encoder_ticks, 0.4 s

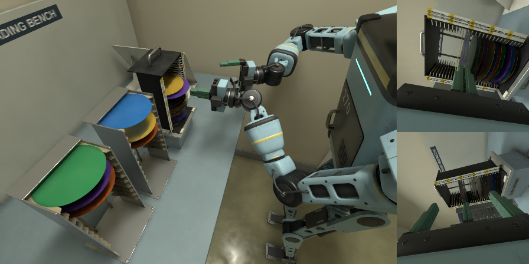R joints 75 55 -87 131 -27 -55 5, 505 -141 260, 93 37 0, 0 -1 -100, 110. L joints 40 -9 -41 98 -49 -57 -42, 584 -20 265, 100 0 0, 0 0 -100, 2. Torso joints 499. Base. Camera 361 543 694, 24 -64 -73, -95 -31 -4
2904,2677,1058,3538,1740,1426,2105,110,2506,1944,1576,3165,1489,1395,1567,2,499,0,0,2048

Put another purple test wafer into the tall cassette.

2904,2676,1058,3538,1740,1426,2105,110,2508,1944,1577,3160,1488,1398,1570,6,499,0,0,2048
